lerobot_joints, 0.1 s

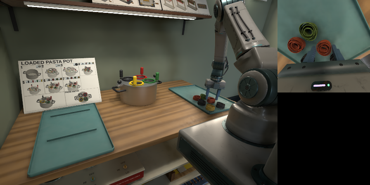R joints 20 43 -24 109 31 34 -25, 436 -305 920, 0 0 -100, -65 -76 0, 50. Torso joints 615. Base. Camera -141 531 1308, 83 -42 -38, -44 -90 2
{"j1.pos": 20.1, "j2.pos": 43.4, "j3.pos": -24.4, "j4.pos": 109.5, "j5.pos": 31.1, "j6.pos": 33.7, "j7.pos": -24.7, "grip.pos": 46, "t1.pos": 614.6, "forward.pos": 0.0, "left.pos": 0.0, "turn_left.pos": 0.0}

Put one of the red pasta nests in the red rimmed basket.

{"j1.pos": 16.7, "j2.pos": 40.1, "j3.pos": -26.8, "j4.pos": 109.3, "j5.pos": 28.7, "j6.pos": 37.3, "j7.pos": -21.5, "grip.pos": 37, "t1.pos": 614.7, "forward.pos": 0.0, "left.pos": 0.0, "turn_left.pos": 0.0}
